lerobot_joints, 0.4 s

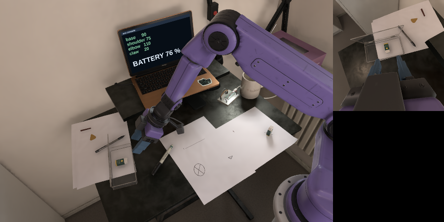R joints 57 -89 59 97 106 23 -139, 456 225 94, 20 58 -79, 94 -33 0, 46. Camera -29 309 737, 63 -27 -73, -48 -87 -9
{"j1.pos": 56.7, "j2.pos": -88.8, "j3.pos": 58.8, "j4.pos": 96.5, "j5.pos": 105.5, "j6.pos": 23.3, "j7.pos": -138.9, "grip.pos": 49}

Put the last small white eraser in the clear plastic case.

{"j1.pos": 46.2, "j2.pos": -75.1, "j3.pos": 48.2, "j4.pos": 112.5, "j5.pos": 92.2, "j6.pos": 12.2, "j7.pos": -122.6, "grip.pos": 49}
